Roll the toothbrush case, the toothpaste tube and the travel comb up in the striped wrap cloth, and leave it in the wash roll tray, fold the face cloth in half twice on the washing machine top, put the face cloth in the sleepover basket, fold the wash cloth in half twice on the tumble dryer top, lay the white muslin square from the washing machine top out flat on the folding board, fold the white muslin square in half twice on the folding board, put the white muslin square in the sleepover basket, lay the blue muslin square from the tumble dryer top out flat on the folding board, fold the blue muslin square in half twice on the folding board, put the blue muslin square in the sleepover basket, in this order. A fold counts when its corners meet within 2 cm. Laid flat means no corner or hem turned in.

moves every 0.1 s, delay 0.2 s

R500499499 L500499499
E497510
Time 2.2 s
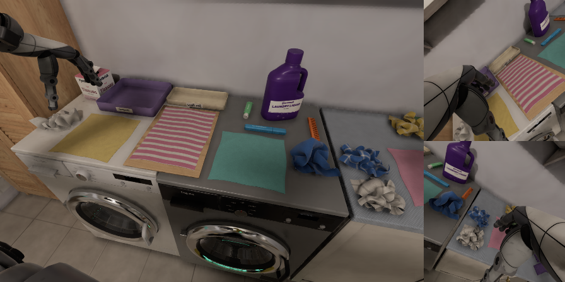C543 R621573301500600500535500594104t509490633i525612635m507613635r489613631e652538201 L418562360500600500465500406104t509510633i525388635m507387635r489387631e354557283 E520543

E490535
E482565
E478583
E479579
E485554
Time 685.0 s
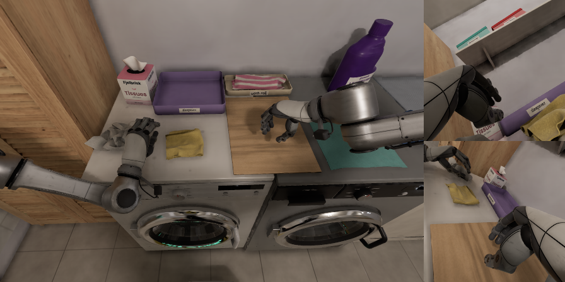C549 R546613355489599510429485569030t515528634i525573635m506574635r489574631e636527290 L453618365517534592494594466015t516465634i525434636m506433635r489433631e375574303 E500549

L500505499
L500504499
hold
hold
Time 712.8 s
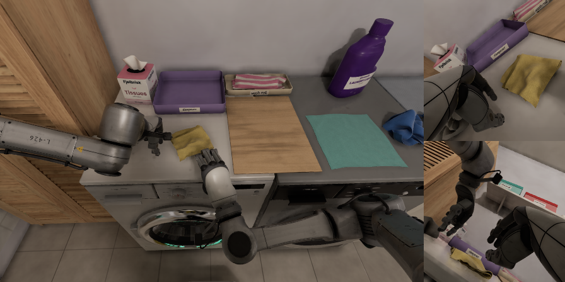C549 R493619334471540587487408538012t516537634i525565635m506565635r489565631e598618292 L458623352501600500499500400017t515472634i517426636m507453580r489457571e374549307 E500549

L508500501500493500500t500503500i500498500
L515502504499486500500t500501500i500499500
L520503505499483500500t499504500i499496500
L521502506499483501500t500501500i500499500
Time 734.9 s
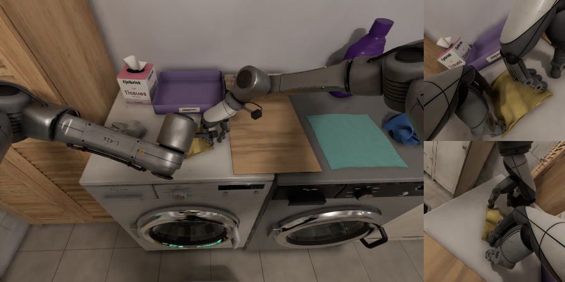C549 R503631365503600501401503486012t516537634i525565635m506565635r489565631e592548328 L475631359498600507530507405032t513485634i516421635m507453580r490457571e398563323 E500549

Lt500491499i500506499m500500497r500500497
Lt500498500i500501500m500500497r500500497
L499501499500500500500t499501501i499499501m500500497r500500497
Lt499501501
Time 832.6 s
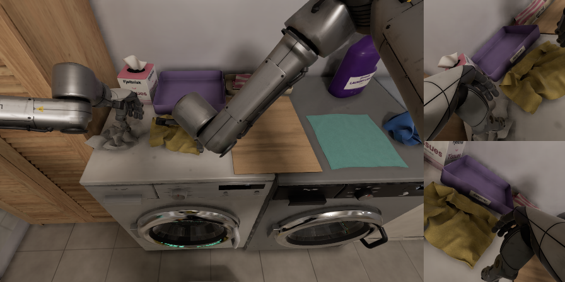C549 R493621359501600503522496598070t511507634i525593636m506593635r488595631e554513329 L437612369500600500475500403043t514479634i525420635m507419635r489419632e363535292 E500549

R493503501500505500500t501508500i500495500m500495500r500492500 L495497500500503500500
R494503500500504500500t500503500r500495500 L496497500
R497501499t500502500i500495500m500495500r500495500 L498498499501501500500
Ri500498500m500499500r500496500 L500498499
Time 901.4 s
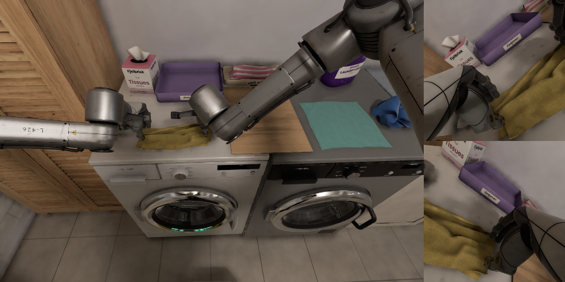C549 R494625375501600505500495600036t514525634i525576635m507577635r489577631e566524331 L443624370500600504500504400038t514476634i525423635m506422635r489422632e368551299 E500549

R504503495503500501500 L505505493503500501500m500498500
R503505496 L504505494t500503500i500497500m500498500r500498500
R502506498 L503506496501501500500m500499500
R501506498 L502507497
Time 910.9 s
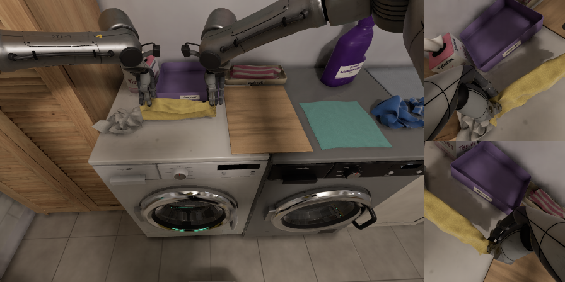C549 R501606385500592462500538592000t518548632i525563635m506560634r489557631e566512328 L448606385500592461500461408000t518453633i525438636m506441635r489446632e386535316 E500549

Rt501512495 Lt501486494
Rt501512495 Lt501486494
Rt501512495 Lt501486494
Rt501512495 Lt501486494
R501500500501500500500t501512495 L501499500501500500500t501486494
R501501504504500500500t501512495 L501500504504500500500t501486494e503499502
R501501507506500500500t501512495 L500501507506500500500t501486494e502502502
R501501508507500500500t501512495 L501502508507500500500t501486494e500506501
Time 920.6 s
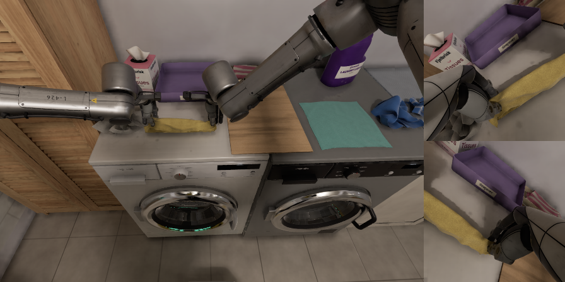C549 R501622379500599487499513599000t518548632i525563635m506559634r489557631e565514328 L448623379501599486500486401000t518453633i525438636m506441635r489446632e377546309 E500549

R500489507497500500500t501512495 L501488508497500501500t501486494
R501488508497500500500t501512495 L501488508498500501500t501486494
R501489508497500500500t501512495 L501489508498500500500t501486494
R501487509498500500500t501512495 L501488508497500500500t501486494
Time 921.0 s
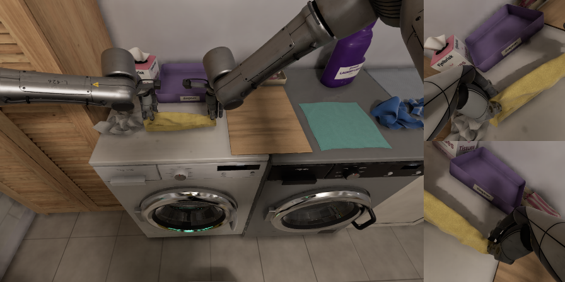C549 R501618382500598481500519598000t518548632i525563635m506559634r489557631e563510327 L448619383500598481500481402000t518453633i525438636m506441635r489446632e379542311 E500549

R501488508498500500500t501512495 L501488508497500500500t501486494
R501489508498500500500t501512495 L501487509498500500500t501486494
R501490508498500500500t501512495 L501488508498500500500t501486494
R501492508498500500500t501512495 L501491508498500501500t501486494
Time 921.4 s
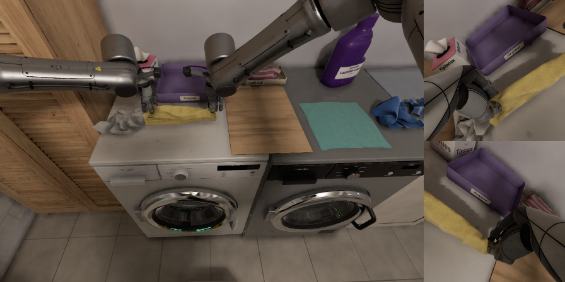C549 R501614386500597478500522597000t518548632i525563635m506559634r489557631e562509327 L448614386501597478500478403000t518453633i525438636m506441635r489446632e382539313 E500549

R501495510t501512495e493507502 L501495511t501486494
R502499512t501512495e492509503 L501498512t501486494
R501500513t501512495 L500500512500500500500t501486494
R500501512t501512495 L501500512t501486494
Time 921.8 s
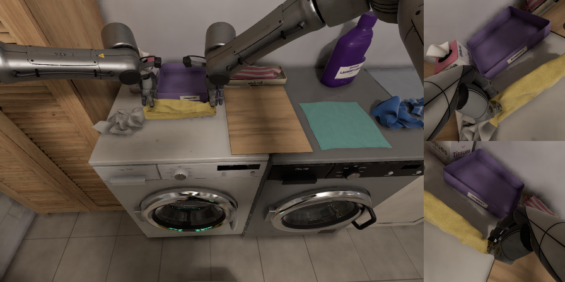C549 R501611391500597475499525597000t518548632i525563635m506559634r489557631e561508327 L448611391500597475500475403000t518453633i525438636m506441635r489446632e385537315 E500549

R501502510t501512495 L501502511t501486494
R501503507500500500500t501512495 L501503508500500500500t501486494
R501507502499500500500t501512495 L501507502499500500500t501486494
R501511496498500500500t501512495 L501510497t501486494
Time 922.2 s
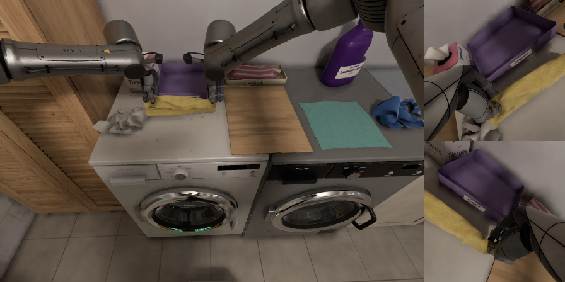C549 R501612396500597475500525597000t518548632i525563635m506559634r489557631e559512328 L447612396500597475500475403000t518453633i525438636m506441635r489446632e388538317 E500549

R501512494t501512495 L501511494498500500500t501486494
R501511492498500500500t501512495 L501510493497500500500t501486494e505502503
R501509490496500500500t501512495e497509503 L501508491496500500500t501486494e506501502
R501506488494500500500t501512495 L501506488495500500500t501486494
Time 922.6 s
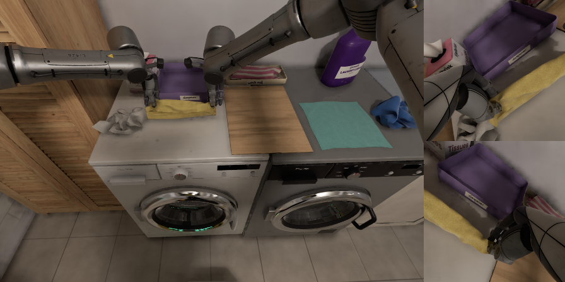C549 R501616395500596473500527596000t518548632i525563635m506559634r489557631e559515329 L448616395501596472500472404000t518453633i525438636m506441635r489446632e389541318 E500549

R501504488494500500500t501512495 L501506487494500500500t501486494
R501506487494500500500t501512495 L500506487494500500500t501486494
R501505487494500500500t501512495 L501505488494500500500t501486494
R502506487494500500500t501512495 L501505487494500500500t501486494
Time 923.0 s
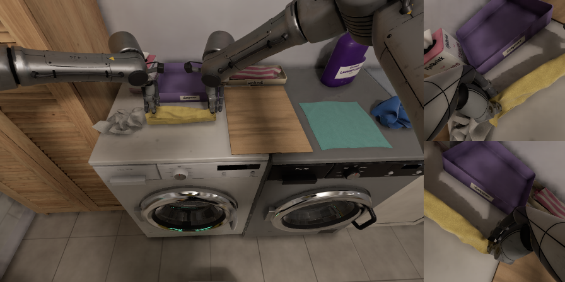C549 R501620390500594465500535594000t518548632i525563635m506559634r489557631e559517330 L448620391501594465500465406000t518453633i525438636m506441635r489446632e389541318 E500549

R502505487494500500500t501512495 L501504487494500501500t501486494
R501504487495500500500t501512495 L501504487495500500500t501486494
R501504486496500500500t501512495 L501504487496500500500t501486494
R501504486496500500500t501512495 L501504486496500500500t501486494
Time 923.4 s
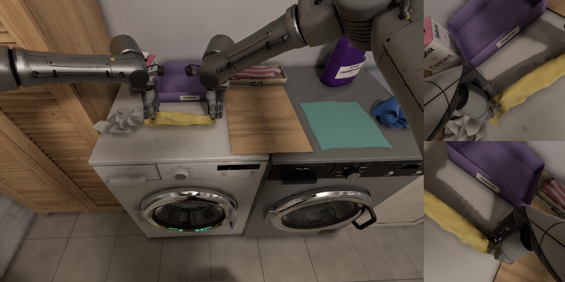C549 R501622385500590457500543590000t518548632i525563635m506559634r489557631e559520330 L448622385500590457500457410000t518453633i525438636m506441635r489446632e389541318 E500549

R501504487t501512495 L501504486t501486494
R501506487500500500500t501512495e499499499 L501505487500500500500t501486494
R501507487503500500500t501512495e497496499 L500506488502500500500t501486494
R500505488503500500500t501512495e497496499 L500506489503500500500t501486494
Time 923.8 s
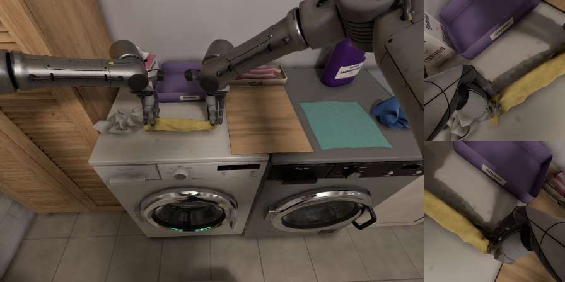C549 R501624380500588453500547588000t518548632i525563635m506559634r489557631e560520330 L448624380501588453500453412000t518453633i525438636m506441635r489446632e388542317 E500549

Rt501512495 L501503492t501486494
R501501497t501512495 Lt501486494
Rt501512495 Lt501486494
Rt501512495 Lt501486494
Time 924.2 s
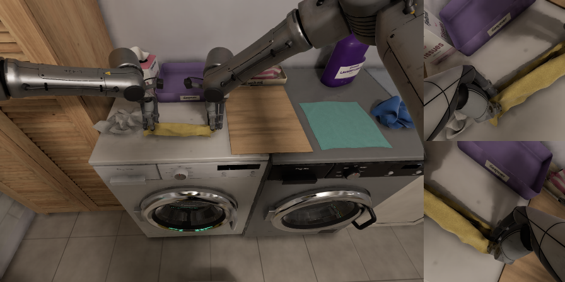C549 R501626377500590456500544590000t518548632i525563635m506559634r489557631e560517330 L448627377501590456500456410000t518453633i525438636m506441635r489446632e385543316 E500549

Rt501512495 Lt501486494
Rt501512495 Lt501486494
Rt501512495 Lt501486494
R501499499501500500500t501512495 Lt501486494
R502500499503500500500t501512495 L501500499502500501500t501486494
R502502498506500500500t501512495 L501502499505500501500t501486494
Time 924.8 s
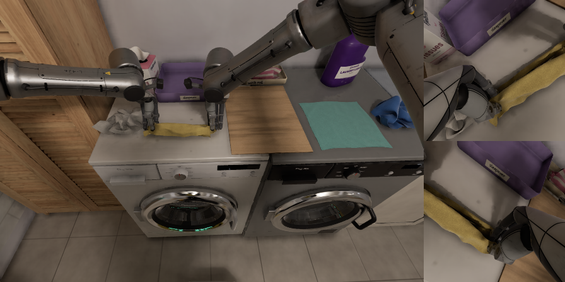C549 R501627376500590456500544590000t518548632i525563635m506559634r489557631e560518330 L448627377501590456500456410000t518453633i525438636m506441635r489446632e385543315 E500549

R501503497507500500500t501512495 L501503498507500501500t501486494
R501503497508500500500t501512495e503501500 L501503497508500500500t501486494
R502502497509500501500t501512495 L501502497508500500500t501486494
R502502496509500501500t501512495e509505501 L501502497509500500500t501486494e494503496
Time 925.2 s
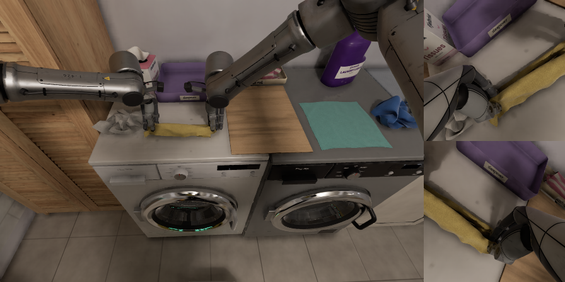C549 R501628376501593462500538593000t518548632i525563635m506559634r489557631e559516329 L448628377500592461500461408000t518453633i525438636m506441635r489446632e383544314 E500549

R502502496509500500500t501512495e509506501 L501502497510500500500t501486494
R501502497509500500500t501512495e506508502 L501501497510500500500t501486494
R501501497509500501500t501512495 L500501497509500500500t501486494
R501501496509500501500t501512495 L500501497509500500500t501486494
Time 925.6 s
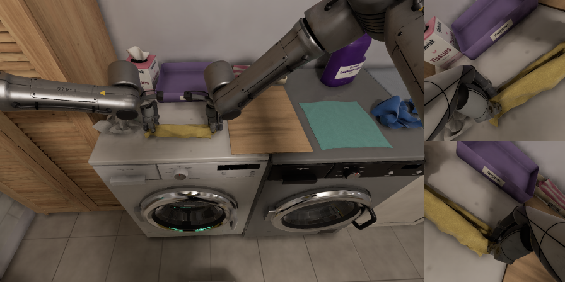C549 R501629376501597475500525597000t518548632i525563635m506559634r489557631e562516329 L448629377500597474500474403000t518453633i525438636m506441635r489446632e380545312 E500549

R501501496509500500500t501512495e503508502 L501502496509500500500t501486494
R501502497509500500500t501512495e502508502 L502501497510500500500t501486494
R501502497509500501500t501512495 L501501497510500500500t501486494
R501501497509500501500t501512495 L501501497509500500500t501486494
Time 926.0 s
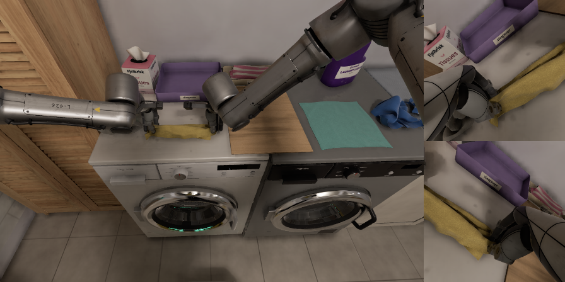C549 R501629376501599488500512599000t518548632i525563635m506559634r489557631e565518330 L448630376500599487500487401000t518453633i525438636m506441635r489446632e377548309 E500549

R501500497507500500500t501512495 L501501497506500500500t501486494
Rt501512495 Lt501486494
R501500499t500512495 L500499499501500500500t501486494
Rt500512495 Lt501486494
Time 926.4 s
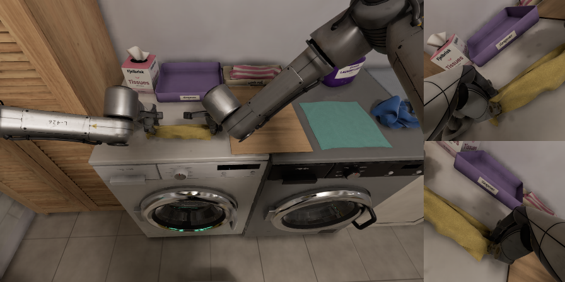C549 R501630376500600500500500600000t518548632i525563635m506559634r489557631e567521331 L448630376500600499500499400000t518453633i525438636m506441635r489446632e374553307 E500549

Rt500512495 Lt501486494
Rt500512495 Lt501486494
R501500499t500512495 L501500499t501486494
R501501499t500512495 L501502499t501486494
R501503499t500512495 L501503499t501486494
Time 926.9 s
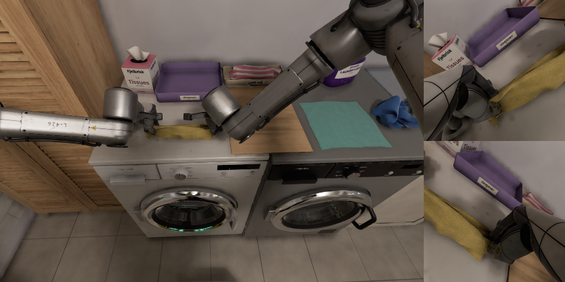C549 R501630376500600501500499600000t518548632i525563635m506559634r489557631e567522331 L448630376500600500500500400000t518453633i525438636m506441635r489446632e374553306 E500549

R501503499t500512495 L501503499t501486494
R501502499t500512495 Lt501486494
R501502499t500512495 Lt501486494
Rt500512495 L500501499t501486494
